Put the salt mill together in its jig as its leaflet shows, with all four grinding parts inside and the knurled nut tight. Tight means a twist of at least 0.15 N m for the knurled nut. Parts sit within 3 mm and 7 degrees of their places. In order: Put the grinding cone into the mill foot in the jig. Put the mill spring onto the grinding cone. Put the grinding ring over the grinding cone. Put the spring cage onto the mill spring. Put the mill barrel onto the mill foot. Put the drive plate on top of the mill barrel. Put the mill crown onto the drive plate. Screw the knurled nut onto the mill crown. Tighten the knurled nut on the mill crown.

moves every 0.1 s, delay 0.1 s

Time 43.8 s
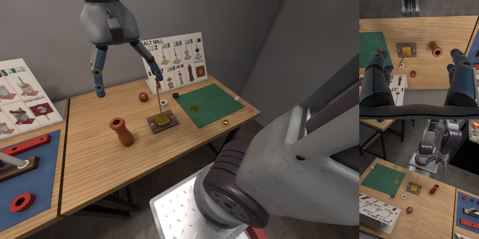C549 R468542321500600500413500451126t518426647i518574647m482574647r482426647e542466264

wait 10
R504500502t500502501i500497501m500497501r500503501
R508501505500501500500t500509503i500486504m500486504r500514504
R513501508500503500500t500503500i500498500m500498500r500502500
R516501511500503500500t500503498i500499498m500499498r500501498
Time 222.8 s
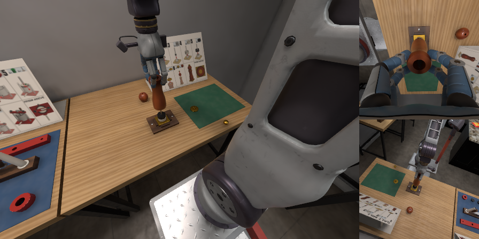C549 R478560351500600499451501587032t519476646i518524646m482525646r482476646e529466278

R500506500i501485496m501485496r501514496
R500505500i501485495m501485495r501514496
R500506500i501485495m501485495r501514496
R500506500i501485495m501485495r501514496
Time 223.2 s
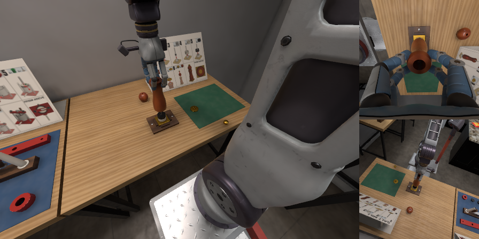C549 R478563351500600499451501587032t519476646i518525646m482525646r482476646e528466279

R500506500i501485496m501485496r501514496
R500505499i502485496m502485496r502514496
R500506499i502485496m502485496r502514496
R500506500i502485495m502485495r502514496
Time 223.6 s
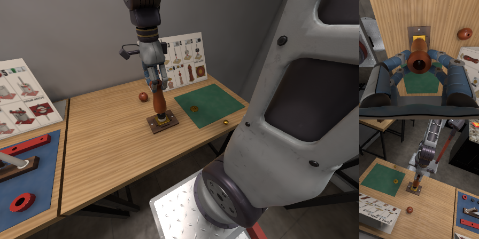C549 R478565350500600499451501587032t519476646i518525646m482525646r482476646e528466279

R500506501i502485495m502485495r502514496
R500505500i502485495m502485495r502514496
R500505500i502485495m502485495r502514496
R500506500i502485496m502485496r502514496
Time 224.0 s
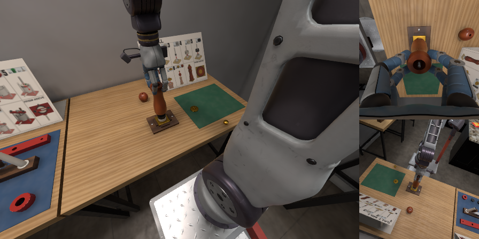C549 R478568350500600499451501587032t519476646i518524646m482525646r482476646e527466280

R500506500i502485496m502485496r502514496
R500505500i502485496m502485496r502514496
R500504500i502485495m502485495r502514496
R500503500i502485495m502485495r502514496
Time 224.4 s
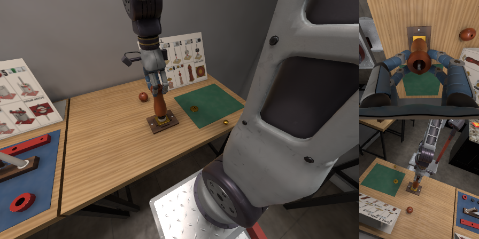C549 R478570351500600499451501587032t519476646i518525646m482525646r482476646e527466281

Ri502485495m502485495r502514496
Ri502485495m502485495r502514496
Ri502485495m502485495r502514496
Ri502485496m502485496r502514496
R500500500i502485496m502485496r502514496
R500501500i502485496m502485496r502514496
R501503500i502485495m502485495r502514496
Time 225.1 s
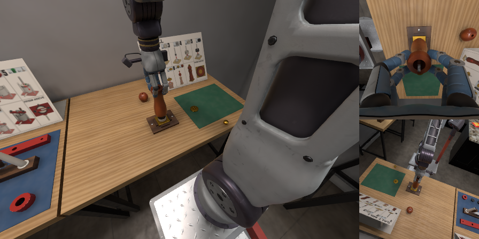C549 R478570350500600499451501587032t519476646i518525646m482525646r482476646e527466281

R501504500i502485495m502485495r502514496
R500504500i502485495m502485495r502514496
R500504500i502485495m502485495r502514496
R500505500i502485495m502485495r502514496
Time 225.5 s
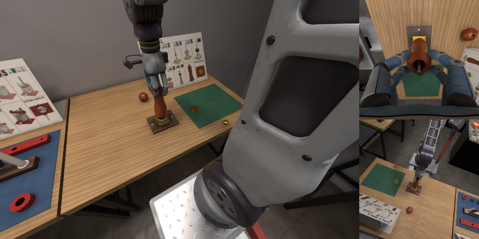C549 R478572351500600499451500587032t519476646i518524646m482525646r482476646e526466282

R500505500i502485496m502485496r502514496
R500505500i502485496m502485496r502514496
R500504500i502485496m502485496r502514496
R500504500i502485495m502485495r502514496
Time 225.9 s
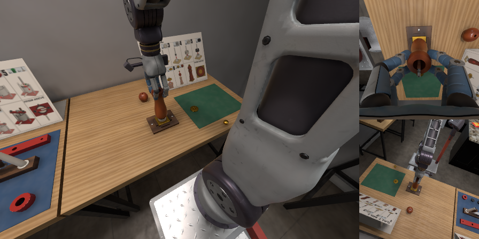C549 R478574351500600499451501587032t519476646i518525646m482525646r482476646e526467283

R500504500i502485495m502485495r502514496
R500505500i502485495m502485495r502514496
R500505500i502485495m502485495r502514496
R500504500i502485495m502485495r502514496
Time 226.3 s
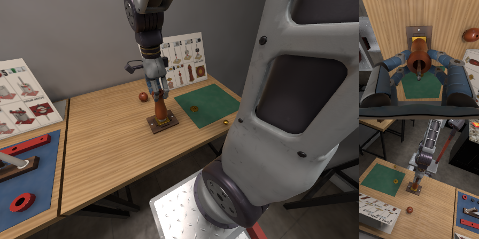C549 R478576351500600499451501587032t519476646i518524646m482525646r482476646e525467283

R500504500i502485496m502485496r502514496
R500505500i502485496m502485496r502514496
R500505500i502485496m502485496r502514496
R500504500i502485495m502485495r502514496
